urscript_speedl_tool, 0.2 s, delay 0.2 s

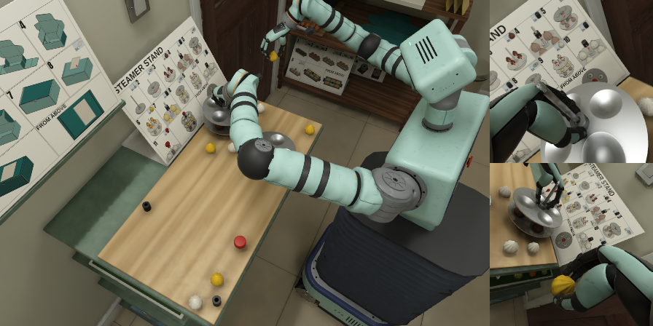R 108 783 1045, 0 100 0, -99 0 -17, 27, tips 12 18 105, 20 57 105, 5 57 106. L -54 838 852, 10 97 20, 85 1 -52, 18, tips 12 -24 104, 20 -55 105, 5 -54 105. Base. Camera 1795, 1 81 59, 100 -1 0

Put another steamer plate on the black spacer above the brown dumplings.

speedl(in_tool([0.117, 0.157, 0.027, 0.00, 0.00, 0.00]), a=5) # right
rq_move(218) # right
set_thumb([0.000, 0.000, 0.000]) # right
set_index([0.000, 0.000, 0.000]) # right
set_middle([0.000, 0.000, 0.000]) # right
speedl(in_tool([0.000, 0.000, 0.000, 0.00, 0.00, 0.00]), a=5) # left
rq_move(186) # left
set_thumb([-0.001, 0.010, 0.001]) # left
set_index([-0.003, -0.009, -0.001]) # left
set_middle([0.000, -0.008, 0.000]) # left
set_base([0.000, 0.000, 0.00])
